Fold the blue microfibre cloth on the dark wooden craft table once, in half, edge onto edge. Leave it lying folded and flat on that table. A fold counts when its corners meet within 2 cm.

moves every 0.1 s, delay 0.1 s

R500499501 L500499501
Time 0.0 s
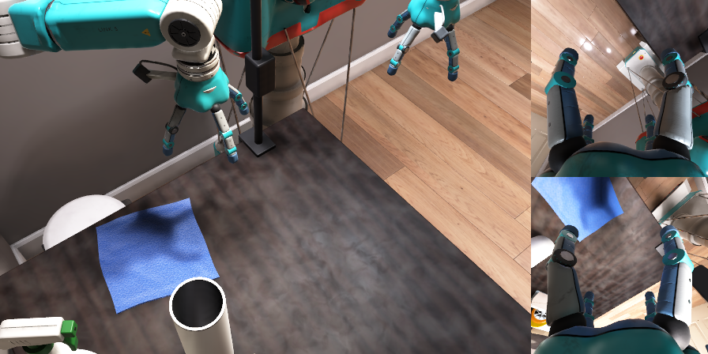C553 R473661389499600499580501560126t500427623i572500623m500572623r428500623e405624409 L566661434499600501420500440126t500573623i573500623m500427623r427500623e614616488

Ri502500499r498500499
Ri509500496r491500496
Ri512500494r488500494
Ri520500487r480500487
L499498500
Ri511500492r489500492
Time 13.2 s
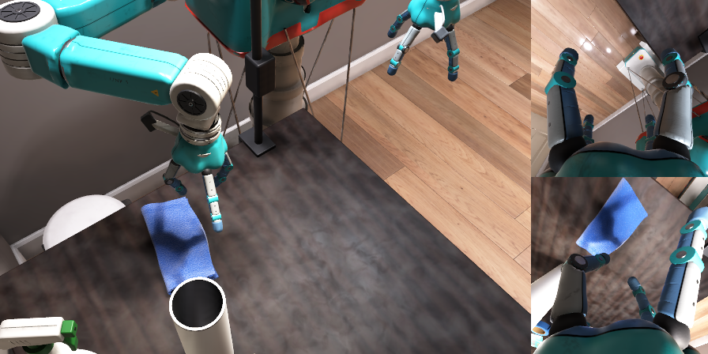C553 R468680374487599495592514538040t500473623i595500610m500527624r404500608e409630405 L566661433499600501420500440126t500573623i573500623m500427623r427500623e614616488

done
